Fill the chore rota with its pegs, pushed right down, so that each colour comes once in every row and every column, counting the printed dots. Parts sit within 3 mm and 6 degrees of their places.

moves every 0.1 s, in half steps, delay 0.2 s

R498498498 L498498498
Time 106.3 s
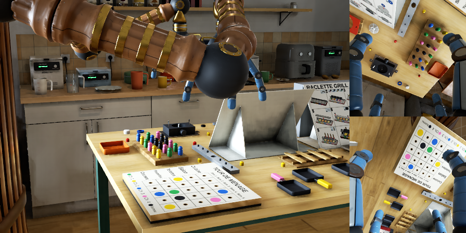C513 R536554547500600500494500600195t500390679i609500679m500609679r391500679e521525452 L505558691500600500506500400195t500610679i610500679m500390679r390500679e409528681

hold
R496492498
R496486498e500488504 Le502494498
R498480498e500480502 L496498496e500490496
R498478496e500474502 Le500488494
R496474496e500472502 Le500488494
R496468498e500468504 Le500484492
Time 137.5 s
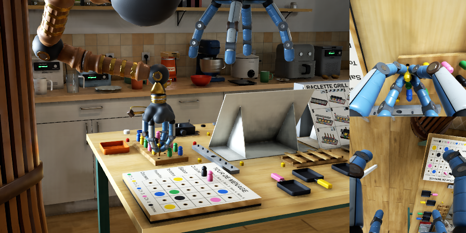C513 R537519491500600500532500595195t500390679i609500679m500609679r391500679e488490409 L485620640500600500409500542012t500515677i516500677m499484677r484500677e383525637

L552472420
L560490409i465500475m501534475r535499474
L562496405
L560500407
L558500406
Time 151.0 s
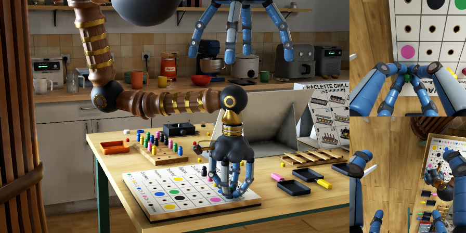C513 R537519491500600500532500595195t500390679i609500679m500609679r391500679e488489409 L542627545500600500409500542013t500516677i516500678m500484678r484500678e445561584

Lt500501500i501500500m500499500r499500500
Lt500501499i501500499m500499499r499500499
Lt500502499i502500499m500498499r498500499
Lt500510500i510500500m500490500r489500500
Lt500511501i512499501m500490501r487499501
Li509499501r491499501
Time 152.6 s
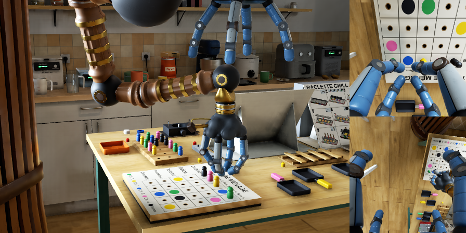C513 R537519491500600500532500595195t500390679i609500679m500609679r391500679e488489409 L537613559501600500409501542027t500525677i523500676m500478676r477500676e443559597

L462498598e457476564
L462498600
L462498600
L462500600
L464500599
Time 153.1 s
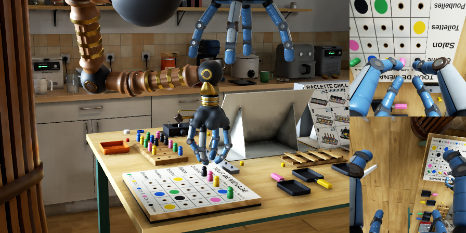C513 R537519491500600500532500595195t500390679i609500679m500609679r391500679e488490409 L528613586501600500409500542037t500528679i528500679m500472679r472500679e430552617

L464498599
L464498599e458466542
L462498598
L462498598
L462498598
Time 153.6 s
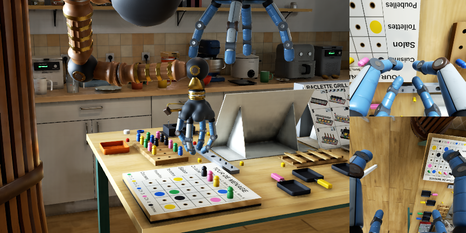C513 R537519491500600500532500595195t500390679i609500679m500609679r391500679e488490409 L518613613500600500409500542037t500528679i528500679m500472679r472500679e416543629

L464498599
L464502597
L466508585
L471512571
L480514547
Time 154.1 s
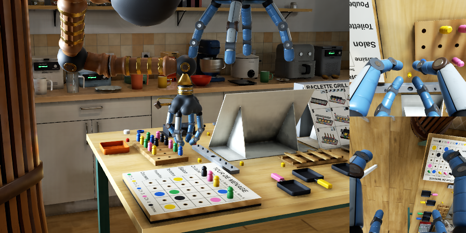C513 R537519491500600500532500595195t500390679i609500679m500609679r391500679e488490409 L509614640500600500409500542037t500528679i528500679m500472679r472500679e405535637

L489512526
L494506510
hold
hold
hold
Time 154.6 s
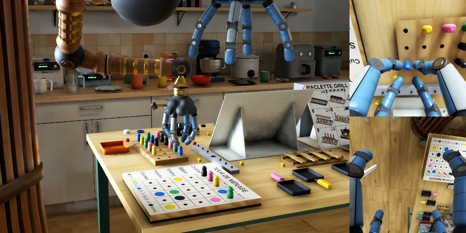C513 R537519491500600500532500595195t500390679i609500679m500609679r391500679e488490409 L505617649500600500409500542037t500528679i528500679m500472679r472500679e402533639

L498524498
L498550498
L498546498
L498528498
L496512498
hold
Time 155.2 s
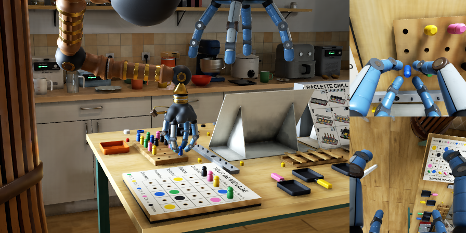C513 R537519491500600500532500595195t500390679i609500679m500609679r391500679e488490409 L506625649500600500409500542037t500528679i528500679m500472679r472500679e404535637

hold
hold
Lt500497500i497500500m500503500r503500500
Lt500491500i491500500m500508500r509500500
Lt500487500i488500500m500512500r513500500
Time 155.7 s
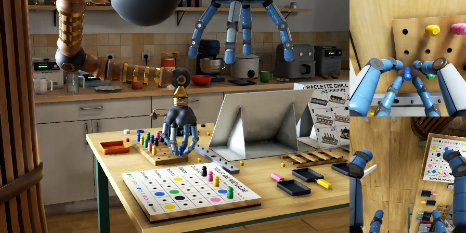C513 R537519491500600500532500595195t500390679i609500679m500609679r391500679e488490409 L505627649500600500409500542037t500528679i528500679m500472679r472500679e404535636

Lt500496499i496500499m500504499r504500499
L498498498t500491496i487500494m500513494r513500494
Lt500484491i476500486m500524486r524500486
Lt500476486i467500478m500533478r533500478
Lt500474482i464500473m500537473r537500472
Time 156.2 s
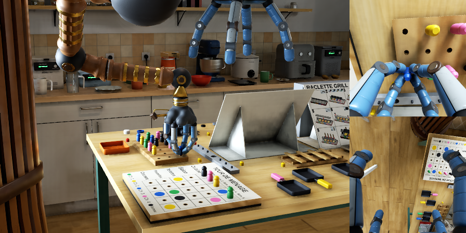C513 R537519491500600500532500595195t500390679i609500679m500609679r391500679e488490409 L505627649500600500409500542016t500517678i518500678m500482678r482500678e404535636

L498494500t500475483i465501474m500536474r536500473
L498476500t500476484i466501475m500535475r535500475
L498454498t500477484i467501476m500534476r534500475
L499430488t500477485r533500476
L501418470i467501477m500533477
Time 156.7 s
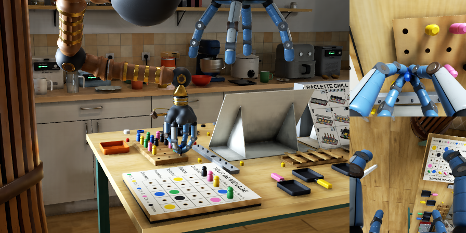C513 R537519491500600500532500595195t500390679i609500679m500609679r391500679e488490409 L506625649500600500409500542012t500515678i516500677m500484677r484500677e403535637

L505438436
L510470404
L513490390
L513498388t500478485i468501477m501532477r532499477e527526479
L513500388i469501478m501532478e529526477
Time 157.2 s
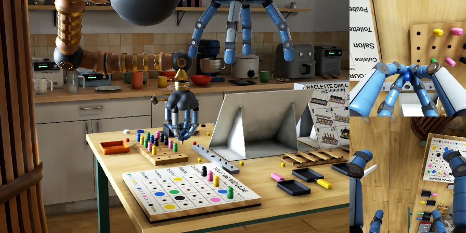C513 R537519491500600500532500595195t500390679i609500679m500609679r391500679e488490409 L507610637500600500409500542012t500515678i516500677m500484677r484500677e402535637

L511498388t500478486e533530473
L511498388e535532470
L511500390
L510504400
L510508412
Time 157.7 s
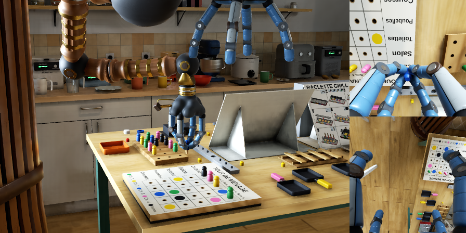C513 R537519491500600500532500595195t500390679i609500679m500609679r391500679e488490409 L511609606500600500409500542012t500515678i516500677m500484677r484500677e409542630

L505508438
L502508462
L499504482
hold
hold
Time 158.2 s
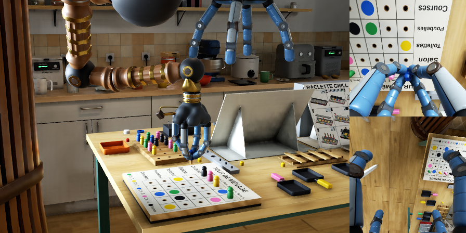C513 R537519491500600500532500595195t500390679i609500679m500609679r391500679e488490409 L514612586500600500409500542012t500515678i516500677m500484677r484500677e416548622

hold
L498522500
L500544500
L500546500e504500500
L498536500
